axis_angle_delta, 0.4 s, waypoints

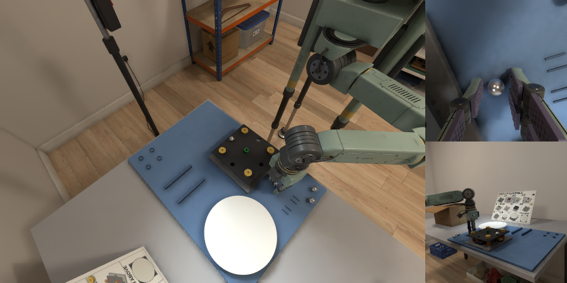R 608 110 36, 0 0 -100, 32 95 0, 31. Base. Camera 894 138 666, -34 -40 -85, -71 70 -4

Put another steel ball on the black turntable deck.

position: 0.0 0.0 0.0; gripper: 1.1
